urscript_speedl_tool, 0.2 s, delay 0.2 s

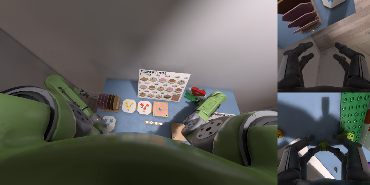R 555 856 240, 1 100 0, 58 0 81, 47, tips 18 -32 147, 18 31 147, -18 18 144, -18 -17 144. L -443 675 247, 0 100 -1, -54 0 -84, 58, tips 19 37 146, 18 -37 147, -18 -37 147, -18 37 146. Base. Camera 1666, 0 91 42, 100 0 0

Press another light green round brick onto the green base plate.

speedl(in_tool([0.025, 0.011, -0.074, 0.01, 0.03, -0.56]), a=5) # right
rq_move(159) # right
set_thumb([0.000, 0.000, 0.000]) # right
set_index([0.000, 0.000, 0.000]) # right
set_middle([0.000, 0.000, 0.000]) # right
set_ring([0.000, 0.000, 0.000]) # right
speedl(in_tool([0.000, 0.000, 0.000, 0.00, 0.00, 0.00]), a=5) # left
rq_move(139) # left
set_thumb([0.000, 0.000, 0.000]) # left
set_index([0.000, 0.000, 0.000]) # left
set_middle([0.000, 0.000, 0.000]) # left
set_ring([0.000, 0.000, 0.000]) # left
set_base([0.000, 0.000, 0.00])
